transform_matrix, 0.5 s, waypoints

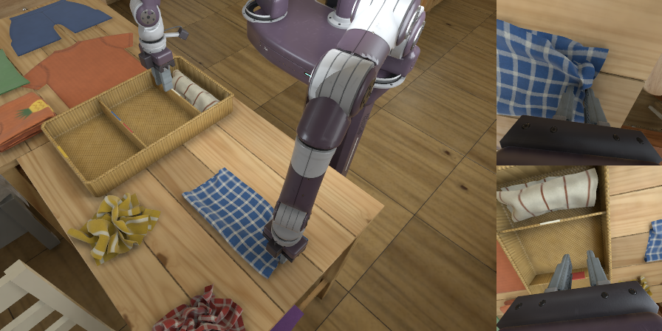R 368 -302 182, 0 0 -100, 0 100 0, 30. L 449 266 13, 0 -5 -100, 0 100 -5, 23. Base. Camera 743 461 831, -42 -44 -79, -72 69 -1
right matrix: -1.000 -0.003 -0.001 0.368 -0.003 1.000 0.002 -0.302 0.001 0.002 -1.000 0.182; gripper: 0.030
left matrix: -1.000 -0.001 -0.002 0.449 -0.001 0.999 -0.053 0.266 0.002 -0.053 -0.999 0.013; gripper: 0.023
base: 0.000 0.000 0.000

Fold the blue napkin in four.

right matrix: -1.000 -0.003 -0.001 0.368 -0.003 1.000 0.003 -0.303 0.001 0.003 -1.000 0.182
left matrix: -1.000 0.000 -0.004 0.448 0.000 0.998 -0.067 0.258 0.004 -0.067 -0.998 0.009; gripper: 0.013
